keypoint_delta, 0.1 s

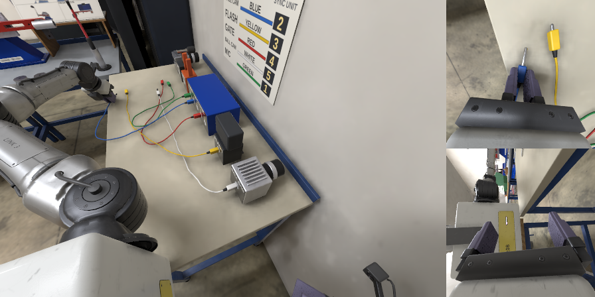R 140 390 -32, -84 19 51, 31 94 16, 94. L -528 451 658, 1 91 41, 100 0 -2, 15. Base. Head 69 52. Camera 1271, 0 78 62, 100 0 0

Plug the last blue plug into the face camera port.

R500500500 L500500500485500500515500500 B500500500 E499500
